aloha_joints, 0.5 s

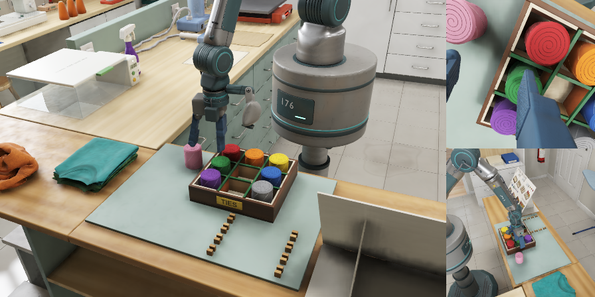R joints 0 40 115 2 25 -29, 517 2 114, 0 1 -100, -46 89 1, 64. Torso joints 355. Base. Camera 1172 685 703, -59 -60 -53, -70 72 -4
[0.002, 0.696, 2.013, 0.029, 0.431, -0.503, 0.71, 0.355, 0.000, 0.000, 0.000]

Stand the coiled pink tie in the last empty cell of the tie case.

[0.150, 0.706, 2.009, 0.009, 0.428, -0.631, 0.71, 0.355, 0.000, 0.000, 0.000]
